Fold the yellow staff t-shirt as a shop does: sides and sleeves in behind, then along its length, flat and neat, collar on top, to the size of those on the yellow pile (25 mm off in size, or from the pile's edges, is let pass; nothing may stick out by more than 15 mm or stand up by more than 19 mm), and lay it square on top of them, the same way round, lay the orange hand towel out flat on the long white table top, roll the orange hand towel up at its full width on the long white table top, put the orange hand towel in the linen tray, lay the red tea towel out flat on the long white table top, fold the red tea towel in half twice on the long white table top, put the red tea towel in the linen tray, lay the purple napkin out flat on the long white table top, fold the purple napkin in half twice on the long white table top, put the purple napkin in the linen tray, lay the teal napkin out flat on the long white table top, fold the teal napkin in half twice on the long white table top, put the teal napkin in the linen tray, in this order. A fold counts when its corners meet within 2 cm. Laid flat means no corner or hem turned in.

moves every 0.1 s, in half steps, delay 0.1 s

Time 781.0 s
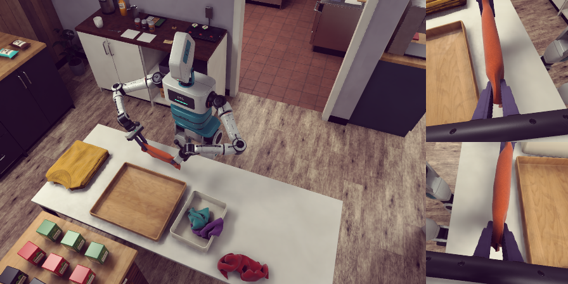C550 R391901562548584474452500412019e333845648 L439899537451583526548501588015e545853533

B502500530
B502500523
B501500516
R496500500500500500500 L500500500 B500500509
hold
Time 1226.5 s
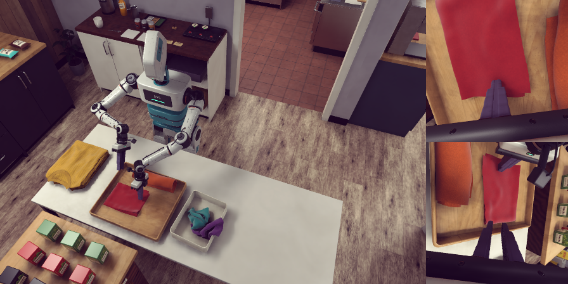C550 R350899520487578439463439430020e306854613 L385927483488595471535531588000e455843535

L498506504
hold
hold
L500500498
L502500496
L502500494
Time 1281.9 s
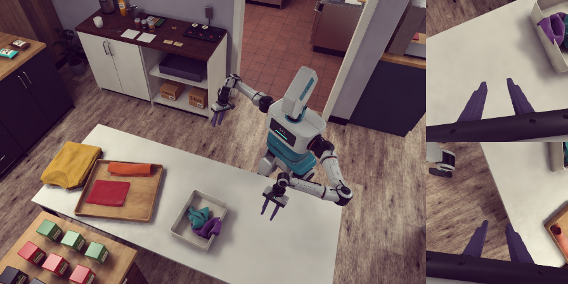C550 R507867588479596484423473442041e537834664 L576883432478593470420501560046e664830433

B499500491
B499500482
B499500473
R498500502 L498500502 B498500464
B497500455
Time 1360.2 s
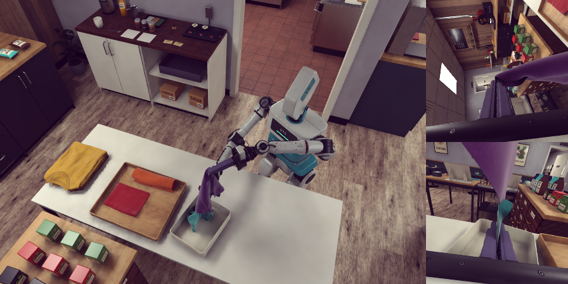C550 R485889436468524408405499533004e539878566 L499782436409516461515599506001e633776468

hold
hold
hold
hold
hold
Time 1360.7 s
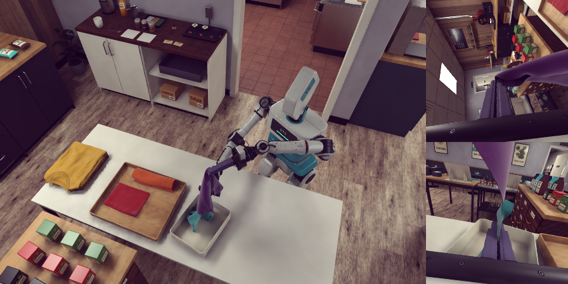C550 R485889436468524408405499533002e539878566 L499782436409516461515599506001e633776468

hold
hold
hold
hold
hold
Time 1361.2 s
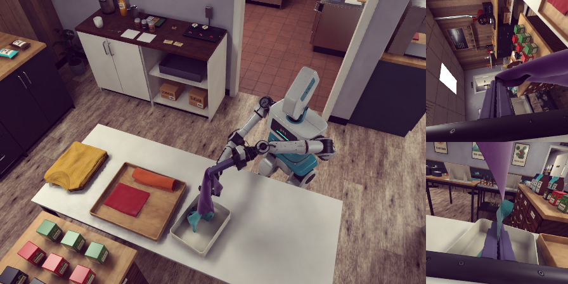C550 R485889436468524408405499533002e539878566 L499782436409516461515599506001e633776468

hold
hold
hold
hold
hold
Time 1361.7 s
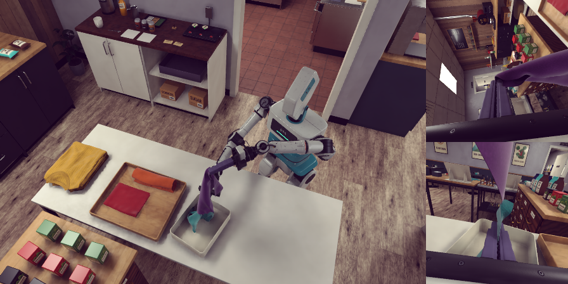C550 R485889436468524408405499533002e539878566 L499782436409516461515599506001e633776468

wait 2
R500504500 L500496500
R500508500 L500492500e500508490
R500510500 L500490500e500510486
R500510500 L502488498e500508488
R498510502 L502488498500500500500e500508490
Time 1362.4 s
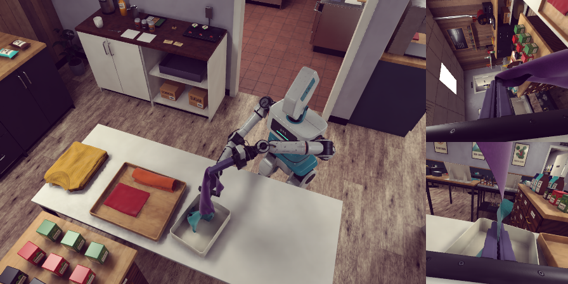C550 R485890436468524408405499533002e539878566 L499780436409516461515599506001e633778466

R498512502 L502490498e498508492
R498512500 L500490500e498506492
R498512500 L502488500e498506492
R500510500 L502488500
R500510502 L502488500
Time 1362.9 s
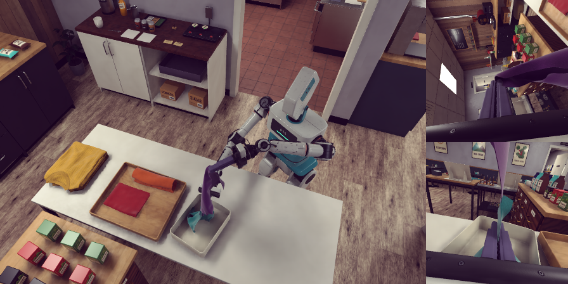C550 R485893436468524408405499532002e539879566 L499778436409517461516599506002e633780464

R500508502
L500496500
hold
hold
hold
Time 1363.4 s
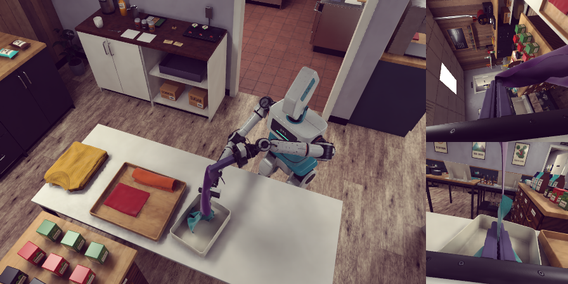C550 R485894436468524408405499533002e539879566 L499777436409517461516599506002e633780464

hold
hold
hold
hold
hold
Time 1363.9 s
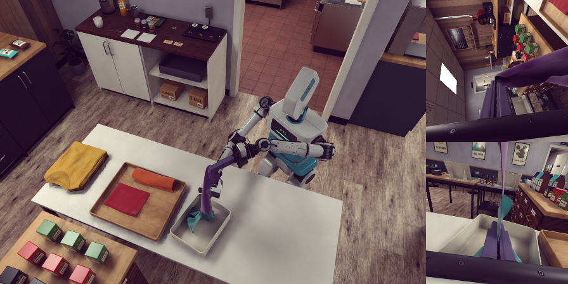C550 R485894436468524408405499533002e539879566 L499777436409517461516599506002e633780464

hold
hold
hold
hold
hold
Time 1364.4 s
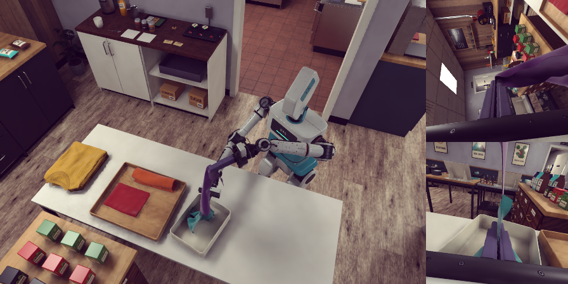C550 R485894436468524408405499533002e539879566 L499777436409517461516599506002e633780464

hold
hold
hold
hold
hold
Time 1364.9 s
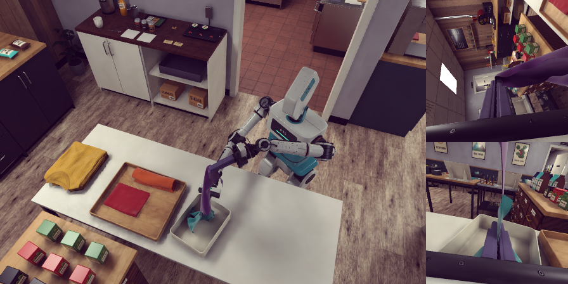C550 R485894436468524408405499533002e539879566 L499777436409517461516599506002e633780464

hold
hold
hold
hold
hold
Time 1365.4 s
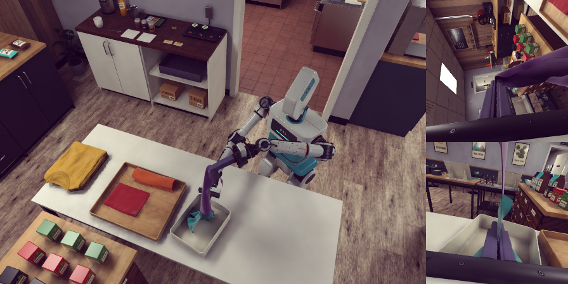C550 R485894436468524408405499533002e539879566 L499777436409517461516599506002e633780464

hold
hold
hold
hold
hold
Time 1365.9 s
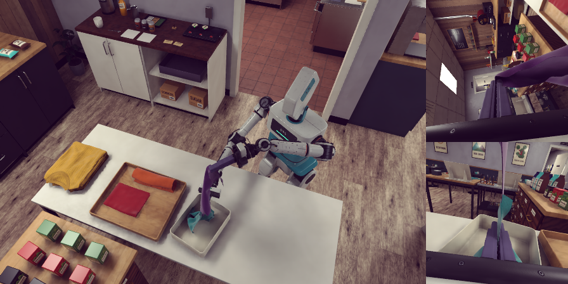C550 R485894436468524408405499533002e539879566 L499777436409517461516599506002e633780464

hold
hold
hold
hold
hold
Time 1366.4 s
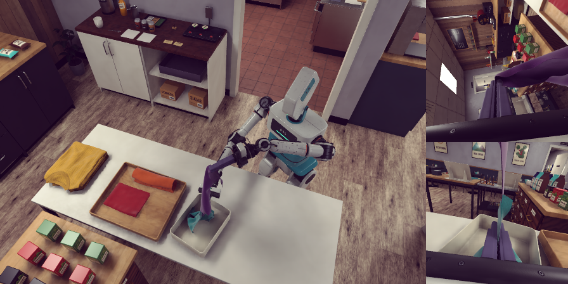C550 R485894436468524408405499533002e539879566 L499777436409517461516599506002e633780464

hold
hold
hold
hold
L520498496500498500500e518500490
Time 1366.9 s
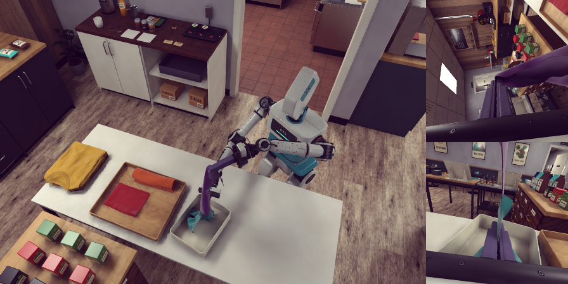C550 R485894436468524408405499533002e539879566 L499777436409517461516599506002e633780464

L540496491500496500500e536500477
L548494489500496502500
L548496489500496502500
L546498489500496500500
L546498491502494500500
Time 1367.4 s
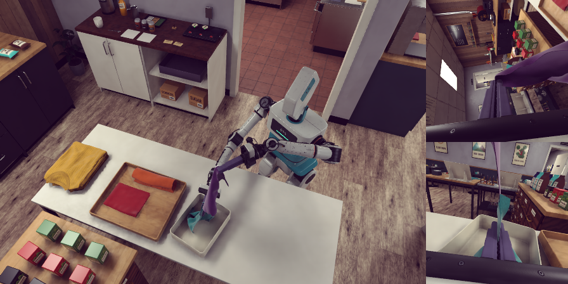C550 R485894436468524408405499532002e539879566 L511776433411517458515599506002e644779459

L546498491
L546496491500496500500e538510479
L546496489500494500500
L546496489500494502500
L546494491e538510483
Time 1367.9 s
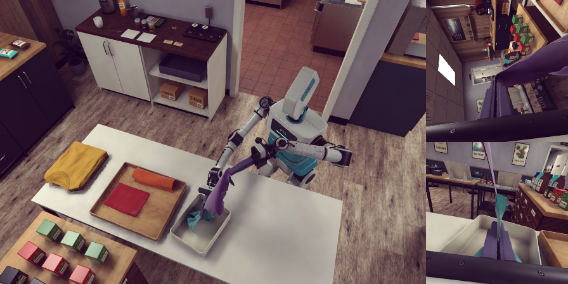C550 R485894436468523408405499532002e539879566 L524776431413517454515599508002e654780455

L546496491500496502500e534518477
L546496489500494502500e534516483
L542496491
L528494496500498502500
hold
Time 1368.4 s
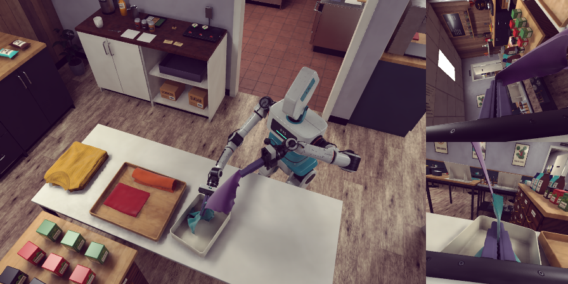C550 R485893436468523408405499532002e539879566 L534777429414517451515599508002e663783451

hold
R496512504
hold
hold
hold
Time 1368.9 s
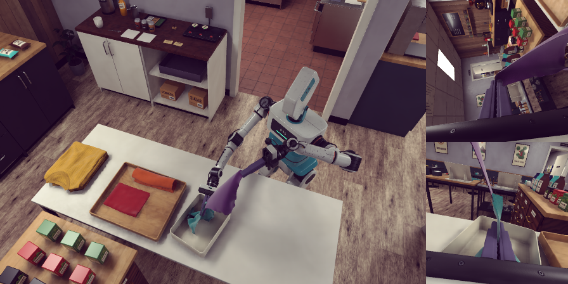C550 R485893436468523408405499532002e539879565 L534777429415517451515598508002e663783451

hold
hold
hold
hold
hold
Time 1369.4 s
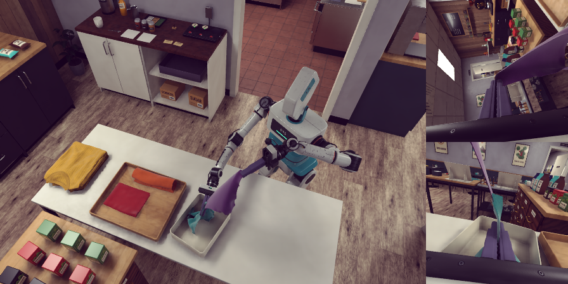C550 R485893436468523408405499532002e539879565 L534777429415517451515598508002e663783451

hold
hold
hold
hold
hold
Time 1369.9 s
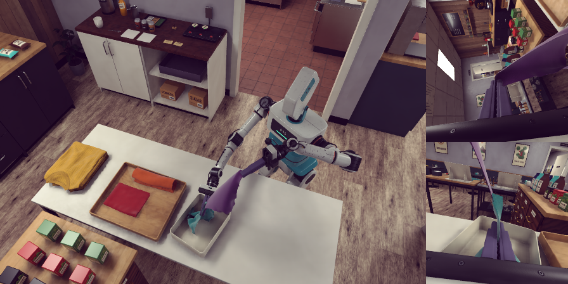C550 R485893436468523408405499532002e539879565 L534777429415517451515598508002e663783451

hold
hold
hold
hold
hold
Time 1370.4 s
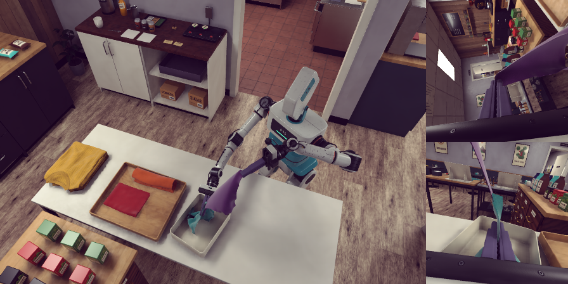C550 R485893436468523408405499532002e539879565 L534777429415517451515598508002e663783451

hold
hold
hold
hold
hold
hold
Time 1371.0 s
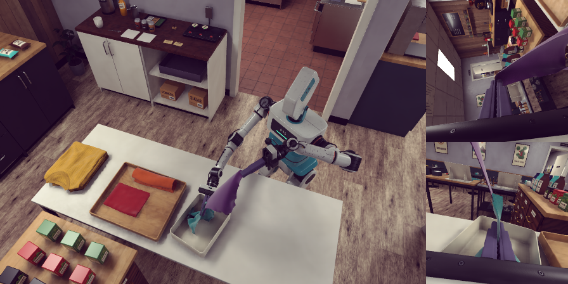C550 R485893436468523408405499532002e539879565 L534777429415517451515598508002e663783451

hold
hold
hold
hold
hold
hold
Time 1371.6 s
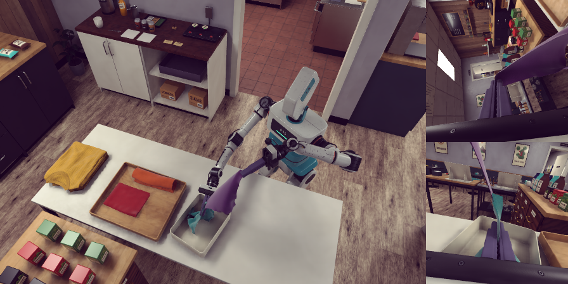C550 R485893436468523408405499532002e539879565 L534777429415517451515598508002e663783451

hold
hold
hold
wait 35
L502490500
L504486500
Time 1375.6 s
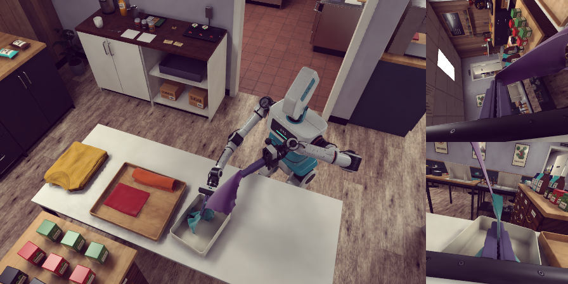C550 R485893436468523408405499532002e539879565 L535777428415518451515598508002e663783451

L506484500
L506484500
L504482498
L504482498
hold
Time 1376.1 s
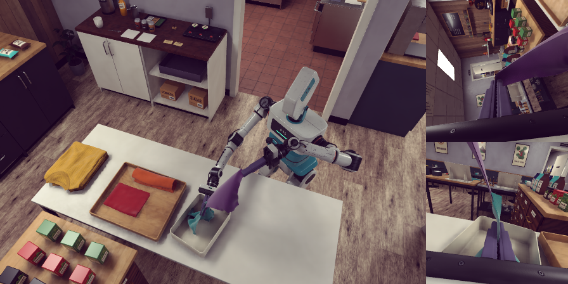C550 R485893435468523408405499532002e540879565 L535774428415518451516598508002e663783451

hold
hold
hold
hold
hold
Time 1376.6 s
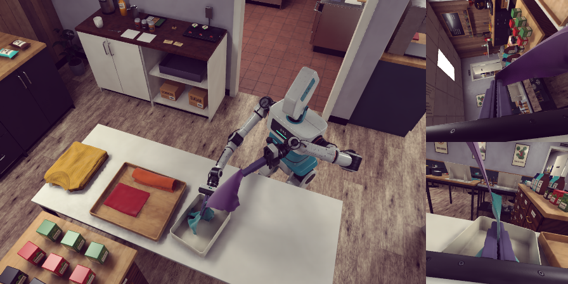C550 R485893435468523408405499532002e540879565 L535774428415518451516598508002e663783451

hold
hold
hold
hold
hold
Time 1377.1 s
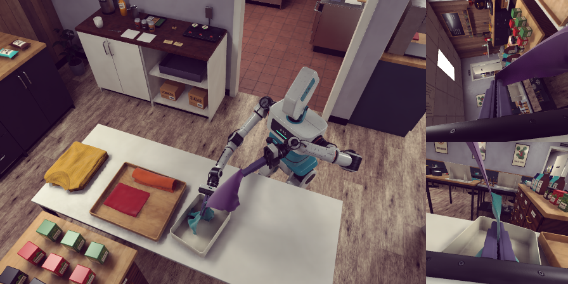C550 R485893435468523408405499532002e540879565 L535774428415518451516598508002e663783451

hold
L504486500
L506484500
L506482500
L506480498
